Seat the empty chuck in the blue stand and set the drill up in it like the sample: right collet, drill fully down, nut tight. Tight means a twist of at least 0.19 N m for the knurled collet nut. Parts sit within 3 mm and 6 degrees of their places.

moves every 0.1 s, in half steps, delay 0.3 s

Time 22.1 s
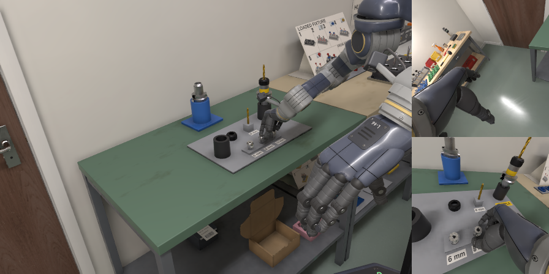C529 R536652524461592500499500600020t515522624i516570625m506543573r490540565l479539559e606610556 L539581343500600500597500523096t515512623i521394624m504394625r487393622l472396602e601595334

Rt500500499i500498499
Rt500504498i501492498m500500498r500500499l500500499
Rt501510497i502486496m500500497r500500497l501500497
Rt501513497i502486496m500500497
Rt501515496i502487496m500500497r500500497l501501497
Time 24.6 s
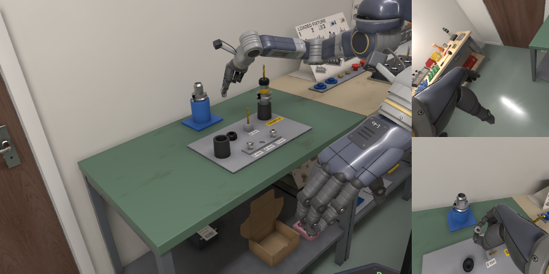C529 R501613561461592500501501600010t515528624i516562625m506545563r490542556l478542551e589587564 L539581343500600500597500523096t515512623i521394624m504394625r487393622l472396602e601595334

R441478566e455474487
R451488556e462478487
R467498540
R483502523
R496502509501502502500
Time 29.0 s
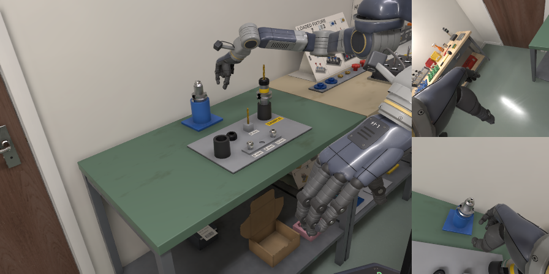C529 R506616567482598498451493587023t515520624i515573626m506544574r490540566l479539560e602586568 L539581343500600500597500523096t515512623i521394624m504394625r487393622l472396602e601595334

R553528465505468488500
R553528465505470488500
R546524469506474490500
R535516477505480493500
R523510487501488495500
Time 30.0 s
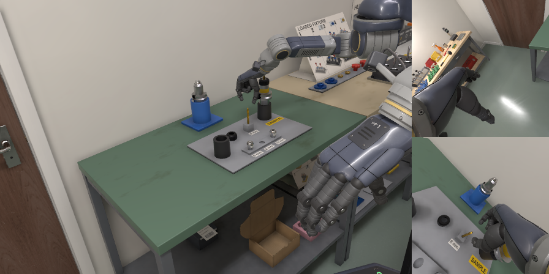C529 R526627554497600503421496561023t515520624i515573626m506544574r490540566l479539560e621588567 L539581343500600500597500523096t515512623i521394624m504394625r487393622l472396602e601595334

R502512499
R501524497501500502500t500504500i500496500
R499534498t500503500i500495499m500500499l500500499e501512495
R502542499t500507499i501491498m500500497r500500497l500500497e500496500
R503542501t500504500i500495500m499500500r500501500l500499500e500488504
R503538501m500500501r500500501l500500501e498490504
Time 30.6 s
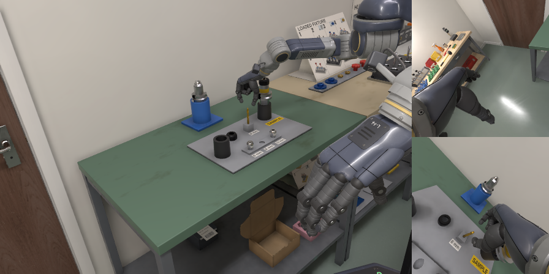C529 R526631554497600503421496561020t515522624i515571626m507544574r490540566l479539560e622590566 L539581343500600500597500523096t515512623i521394624m504394625r487393622l472396602e601595334

R503530501t500502501i500498501m500500502e496496500
R502520499t500503500e497500499
R502510499i500496499
Rt500508498i501491498m500500497r500500497l500500498
Rt500501500i500498500m499500500r500501500l501500500
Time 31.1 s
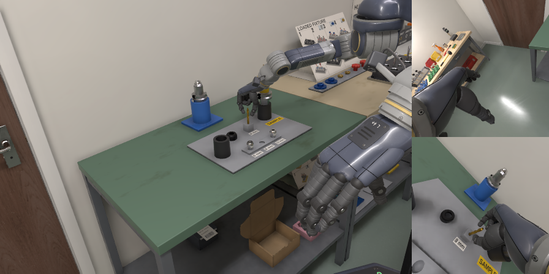C529 R526641554497600503421496561012t515527625i515565626m506543574r490540566l479539560e622588567 L539580343500600500597500523096t515512623i521394624m504394625r487393622l472396602e601595334

Rt500504499i500496499m500500499r500501499l500500499
Rt500501501i500498501m500500502r500500501l500500501
Rt500502501
Rt499502501i500498501
Rt500504500i501495500
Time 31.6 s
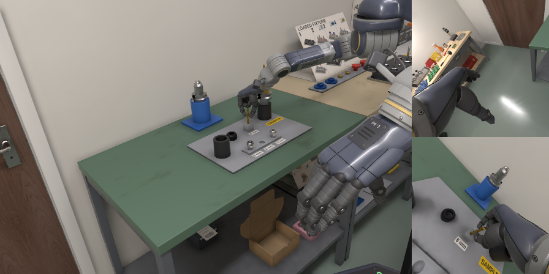C529 R525642554496600503421495561003t515533623i516558624m506543573r490541565l479539559e622589567 L539581343500600500597500523096t515512623i521394624m504394625r487393622l472396602e601595334

Rt500505500i501495500
Rt500502499
Rt501506498i501494498m500500499r500500499l500500499
Rt501510496i501490495m500500497r500500497l501500497
Ri501491496
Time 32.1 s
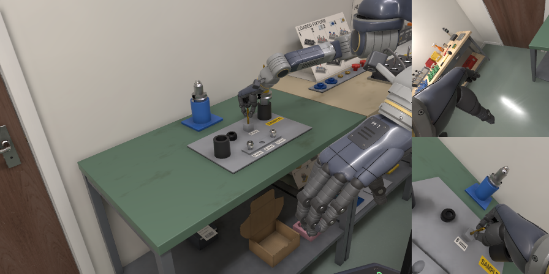C529 R525642554496600503421495561000t515535625i516555626m506543574r490540566l478539559e622589567 L539581343500600500597500523096t515512623i521394624m504394625r487393622l472396602e601595334

Rt501511497i502490497m500500497r500500497l501501497
R503494501m500500497r500500497
R502478499m500500497r500500497l500500498
R500458500501500502500i501489496m500500497r500500497l500500498e496476509
R494442506508496509500e498440517
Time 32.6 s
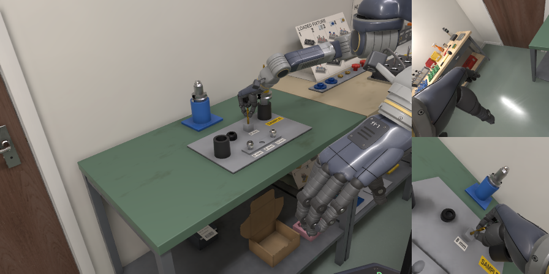C529 R525642554497600503421496561000t515537624i517554626m506543571r490540562l479540556e622589567 L539581343500600500597500523096t515512623i521394624m504394625r487393622l472396602e601595334

R487436510513492518500m500500497r500501497l500501498e500400521
R478436515516488523500e502390515
R469438522518484524500i502490496m500500497l500501498e499406505
R459436528519482521500r499501499e496436500
R450432533516480516500e493452500
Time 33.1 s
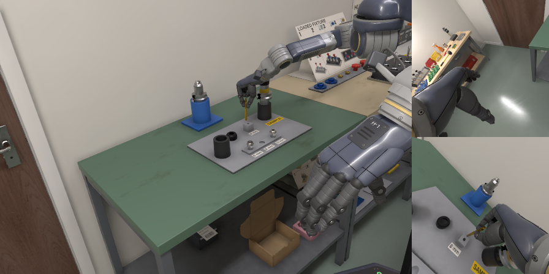C529 R523629556487599509419484557000t515536624i516554626m506544566r491541558l479541553e622569570 L539580343500600500597500523096t515512623i521394624m504394625r487393622l472396602e601595334

R444430539511478507500m500501499r499501499l500501499e482438497
R438428545507478500500
R433428548506480499500e459450493
R430430547505480497500e458484499
R436444546498480489500e450500501
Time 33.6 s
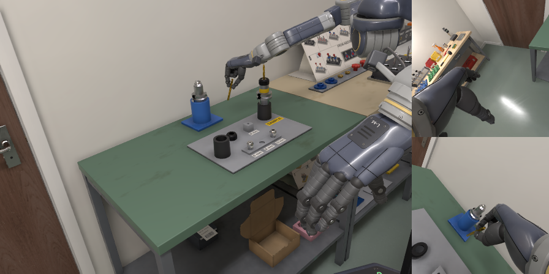C529 R508611565471594519414466537000t515536624i517554626m506544564r490542556l478542551e618550570 L539581343500600500597500523096t515512623i521394624m504394625r487393622l472396602e601595334

R442454543494482482500e437504499
R444466539490484478500
R445476536486486476500
R449488532484486477500
R461502525488488479500
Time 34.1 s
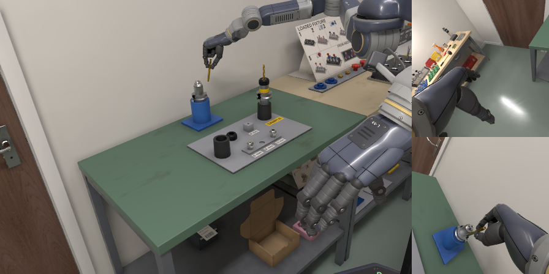C529 R490596577479597513405476521000t515536624i517554626m506545563r490542556l478542551e602549569 L539581344500600500597500523096t515512623i521394624m504394625r487393622l472396602e601595334

R478508517492492486500
R493502508t503511497m500501499r500501500
hold
R505496501
hold
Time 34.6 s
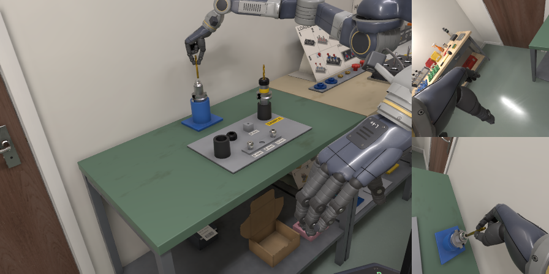C529 R479595583496600500401496513000t515536624i517554626m506545563r490542556l478542551e582554564 L538581344500600500597500523096t515512623i521394624m504394625r487393622l472396602e601595334

hold
hold
R501506497
R501510495
R501512495
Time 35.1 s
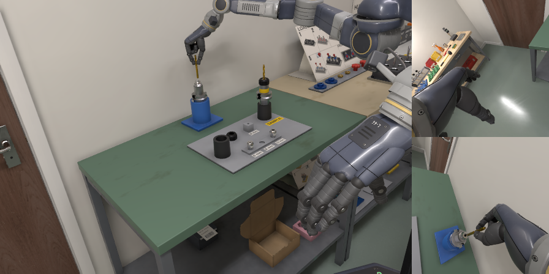C529 R479595584496600500401496513000t516536625i517554626m506546563r490543556l478542551e583554564 L539580343500600500597500523096t515512623i521394624m504394625r487393622l472396602e601595334

R502510499
R502506499
hold
R503498498
hold
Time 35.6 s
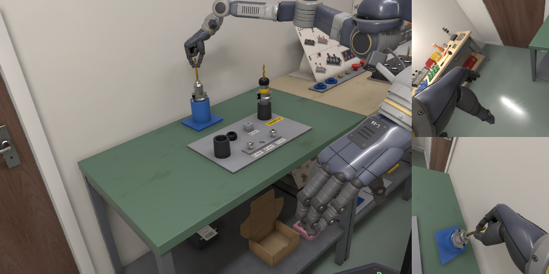C529 R479598583496600500401496513000t516536625i517554626m506546563r490543556l478542551e583555564 L539580344500600500597500523096t515512623i521394624m504394625r487393622l472396602e601595334

R503498498
R505508497502500503500
R506520499503500505500
R506526499e509508504
R505526497
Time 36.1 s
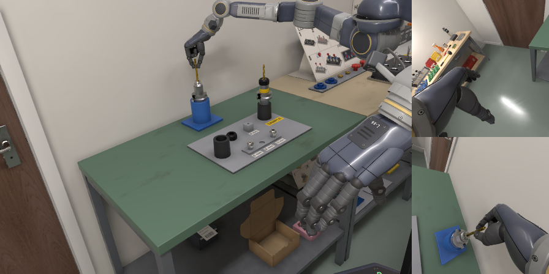C529 R479599583495600501401495513000t516536625i517554626m506546563r490543556l478542551e583556565 L539580343500600500597500523096t515512623i521394624m504394625r487393622l472396602e601595334

R502522496
R502516499t502508498i501492498
R502506499t500503499i500497499
Rt500499500i500501500
R503498498t500498500i500502499
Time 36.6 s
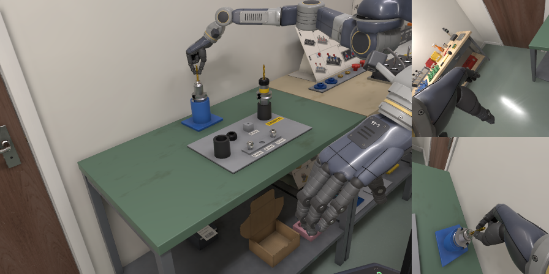C529 R479606583494600502401493513000t516536625i517554626m506546563r490543556l478542551e585559566 L539580344500600500597500523096t515512623i521394624m504394625r487393622l472396602e601595334

Rt500497500i500503500
R502496499t500496500i499504500
Rt500491500i499511500m500499505r500500503l500498503
Rt500493500m500498507r500499504l500499503
Rm500499504r500498507l501498505
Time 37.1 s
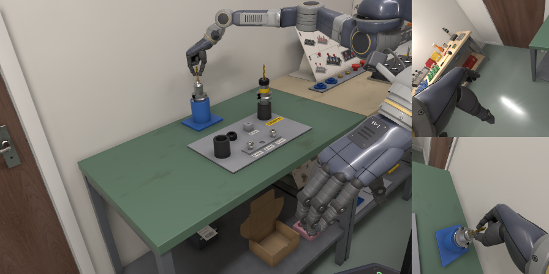C529 R479606583494600502401493513003t515534625i516557626m506546562r490543556l478542551e585559566 L539581344500600500597500523096t515512623i521394624m504394625r487393622l472396602e601595334

Ri499502500m500499504r500499504l501499503
R503492498m500499504r500501503
R503474498m500499504r500500502l500500502
R505458497501500502500m500500502r500500502
R508454491504502507500m500501502l500500502
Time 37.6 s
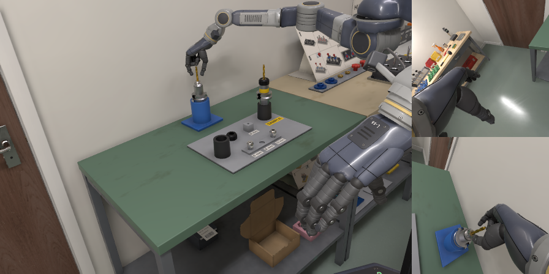C529 R479606583494600502401493513014t515526625i515568626m506543570r490541563l478540556e585558566 L539580343500600500597500523096t515512623i521394624m504394625r487393622l472396602e601595334

R515466482509502511500r500500501l500500502
R525500472515502522500r500499501e562482515
R531530461518504527500l501500501e574488515
R533542458515504526500r500499501e559492510
R530542460514502524500e543506507
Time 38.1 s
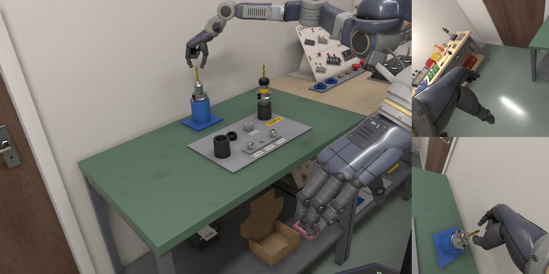C529 R481597581487599507402486513015t515526625i515568626m507543573r490541565l478540559e594553568 L538581343500600500597500523096t515512623i521394624m504394625r487393622l472396602e601595334

R530550455509502520500e540536509
R535564445503502512500
R539572440500504507500t500494500i500506500
R540572442498506504500t500492500i500508500
R540570442496504500500t500495500i500505500
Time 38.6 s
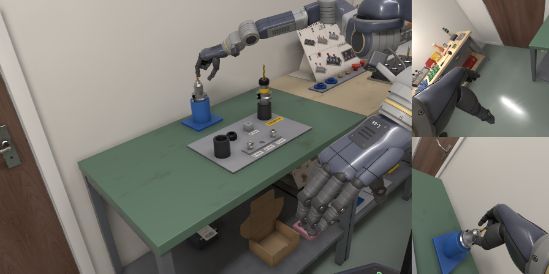C529 R488610569466592519408463513015t515526625i515568626m507543574r490540566l479540559e608561571 L539581343500600500597500523096t515512623i521394624m504394625r487393622l472396602e601595334

R539570440494504494500t500490500i500510500e516570488
R537564444490504487500t500496500i500504500e499538491
R530554452485504478500t500489500i500511500
R524548458483504471500t500497500i500503500
R522542462483502466500t500490500i500509500
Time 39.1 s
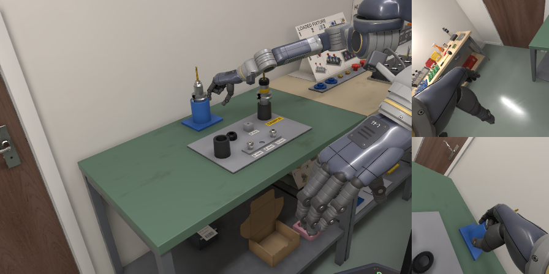C529 R499630553467593516408464519031t515515625i515579626m506544574r490540566l479540559e613583569 L539580343500600500597500523096t515512623i521394624m504394625r487393622l472396602e601595334

R521534465484502468500t500494499i500505499
R518522471488502475500t500487499i500512499
R513514479492502482500t500489500i500511500
hold
hold
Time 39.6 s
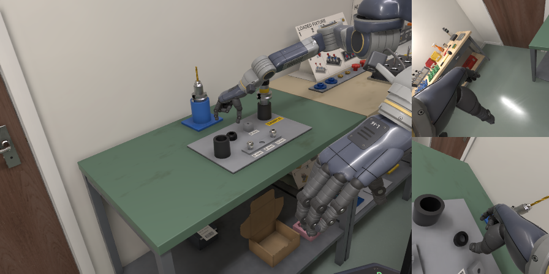C529 R507642542494600503403493525047t515505624i515589625m506544574r490540566l479540559e604578570 L538581343500600500597500523096t515512623i521394624m504394625r487393622l472396602e601595334

hold
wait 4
R503500501
hold
hold
R502498499
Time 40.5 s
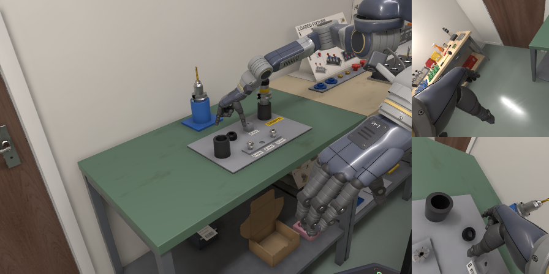C529 R508644540500600500403500525062t515494625i515599626m506544574r490540566l479540559e603578569 L539581343500600500597500523096t515512623i521394624m504394625r487393622l472396602e601595334

hold
Rt500499500i501501500m500500504
Rt500497500i504503500m499502520
Rt500495499i507505499m498522541
Rt500495499i507505499m499548545
Rm501550528
Rm502540508
Rm501521500
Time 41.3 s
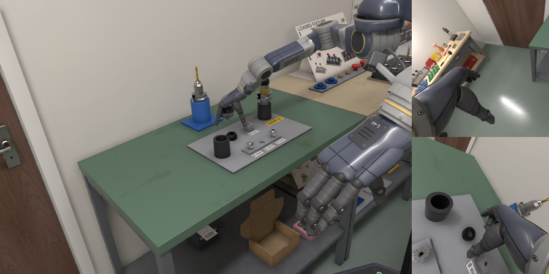C529 R508644540500600500403500525073t515490624i520602625m505555609r490540566l479540559e603578569 L539581343500600500597500523096t515512623i521394624m504394625r487393622l472396602e601595334

hold
Rt500499500m500503499
Rt500506502i500497501m500498500
R502506499i500495501m500495500
R502516499t500506501i500493501m500493500e495504499
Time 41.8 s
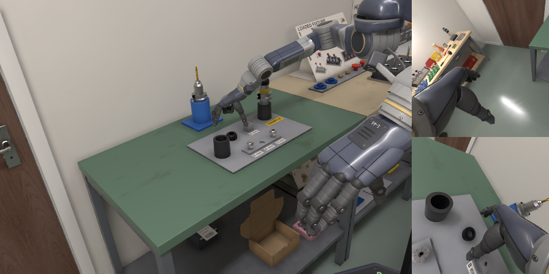C529 R508644540500600500403500525096t515488623i523605624m506606626r490540566l479540559e603578569 L539581343500600500597500523096t515512623i521394624m504394625r487393622l472396602e601595334

R503528498t500511500i500488500m500489500
R504536500t500510500i501489500m500489500
R504534500t500509500i501490500m500488500
R504530500t500510500i500491500m500488500
R503524501t500502500i500499500m500499500
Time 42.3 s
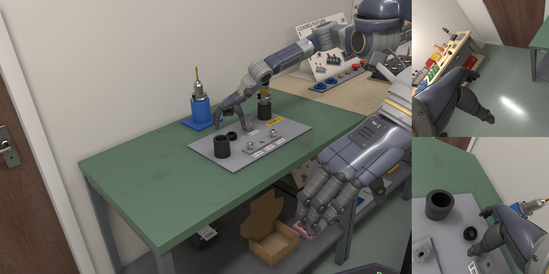C529 R508648539500600500403500525079t515500625i523593626m506596626r490540566l479540559e602581569 L539581343500600500597500523096t515512623i521394624m504394625r487393622l472396602e601595334

R501516502500500500500t500498500i500500499m500499500
R502508499t500502500i500497500m500497500
Rt500502500
Ri500497500
Rt500505500i500497500m500496500
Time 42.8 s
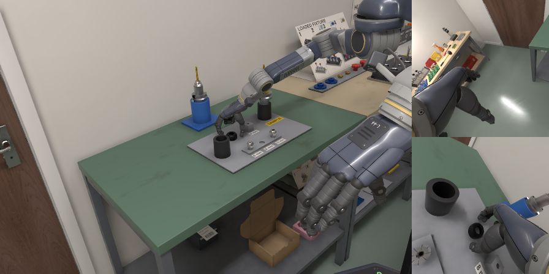C529 R508655540500600500403500525064t515506625i524585625m506586626r490540566l479540559e603585568 L539581343500600500597500523096t515512623i521394624m504394625r487393622l472396602e601595334

Rt500509500i500489500m500488500
Rt500510500i500488500m500488500
Rt500510500i500494500m500494500
Rt500500499m500499499
Rt500504499i499497499m500497499r500500499l500500499
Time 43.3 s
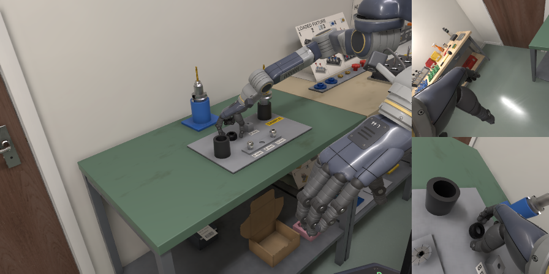C529 R508656540500600500403500525044t515515625i524575626m506574626r490540566l479540559e603585568 L539580343500600500597500523096t515512623i521394624m504394625r487393622l472396602e601595334

Rt501511497i499493498m500494498r500500497l500500497
Rt501517497i499491498m500492498
Rr500500497l501500497
Rt501518496i499489498m500491497r500500497
Rt502518496m500490497r500500497l501501498
Rr500500497l500500498
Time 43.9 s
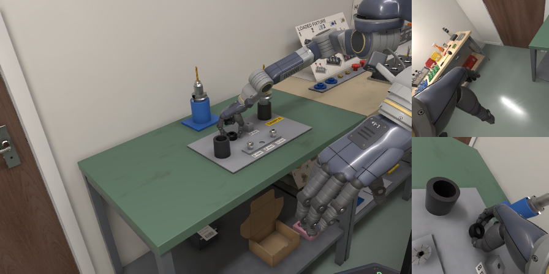C529 R508656540500600500403500525034t515520624i524570625m506569625r490540563l479540557e603585568 L539581343500600500597500523096t515512623i521394624m504394625r487393622l472396602e601595334

Rr500501497l500500498
Rt501513497i499492498m500494498r500501497l500500498
R502482499502500503500t501513498l500501498
R501462502503500510500r500501498e510484506
R497440511509500520500i499493499l500501499e526490506
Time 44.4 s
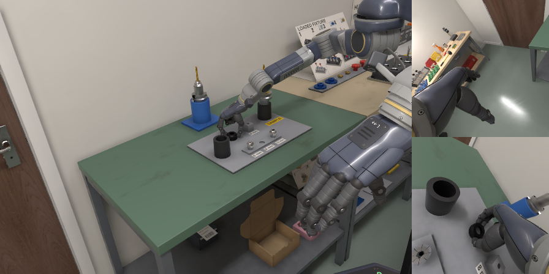C529 R508656540500600500403500525034t515520624i524570625m506568625r490540559l479540553e603585568 L539580343500600500597500523096t515512623i521394624m504394625r487393622l472396602e601595334

R493426520514500529500t502515497r500501499l500501499e539500503
R487416530516498532500t502517496i499491498m500493498r499502499
R482412536516498532500t502518496i499490498m500492498
R476410542512500521500t502519496m499491497
R471410547508500509500e491436512
